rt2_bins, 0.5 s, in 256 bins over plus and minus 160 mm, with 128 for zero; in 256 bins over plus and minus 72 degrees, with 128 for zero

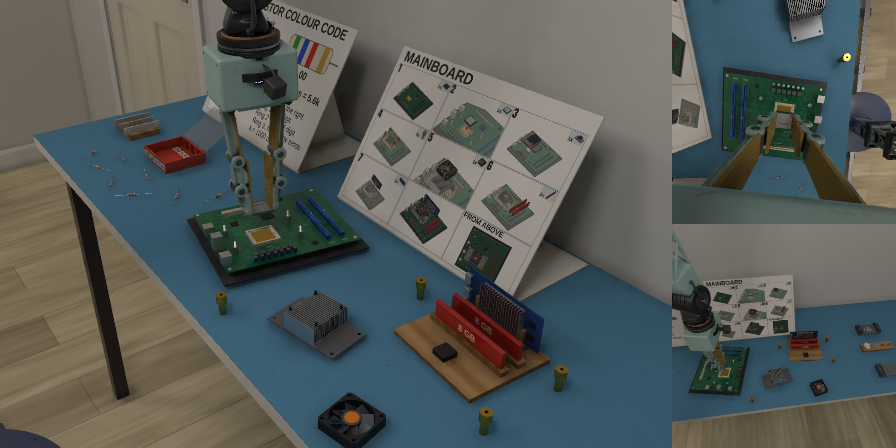R 575 -266 100, 0 0 -100, -98 21 0, 29. Camera 75 -1125 632, 52 68 -51, 79 -61 0

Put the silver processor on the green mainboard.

0 129 126 106 128 128 128 221
